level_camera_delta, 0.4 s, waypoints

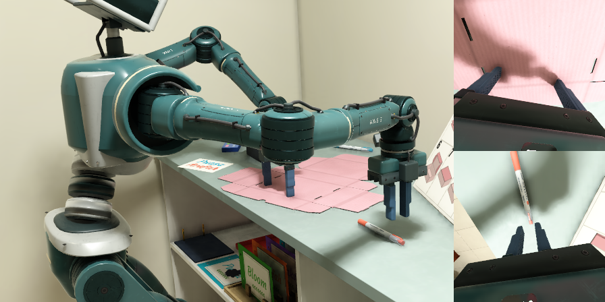R 309 469 1211, -1 100 0, 92 1 40, 23. L 96 523 1603, 0 100 0, 42 0 -91, 110. Base. Camera 1338, -2 25 97, 100 8 0

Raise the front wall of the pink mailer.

R501500499500501500500 L498502496500501500501 B500500500
